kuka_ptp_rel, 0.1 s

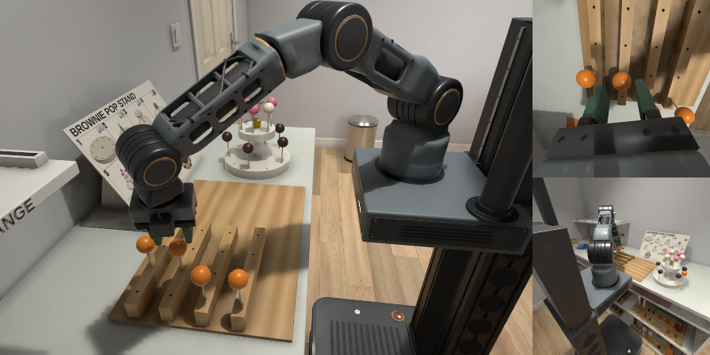R joints -39 54 65 -17 69 123, 531 312 148, 7 -29 -95, -97 -23 0, 42. Torso joints 593. Base. Camera 295 760 539, 13 -85 -50, -99 -14 -1

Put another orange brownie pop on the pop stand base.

PTP_REL {A1 -0.02, A2 0.02, A3 0.04, A4 0.00, A5 -0.06, A6 0.04}
